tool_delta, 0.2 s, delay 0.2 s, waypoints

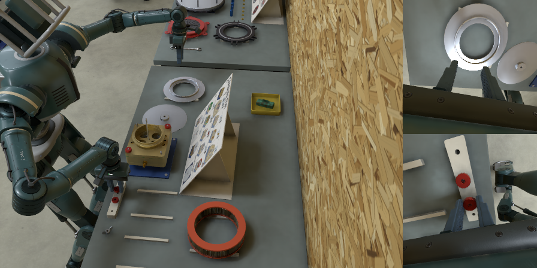R -319 1154 945, 0 100 0, -99 0 11, 24. L -111 1047 1624, -2 98 -17, -10 -18 -98, 43. Base. Camera 2019, -1 68 73, 100 1 0

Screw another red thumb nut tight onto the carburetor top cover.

R490501475500500485477 L500499500500500500500 B500500501
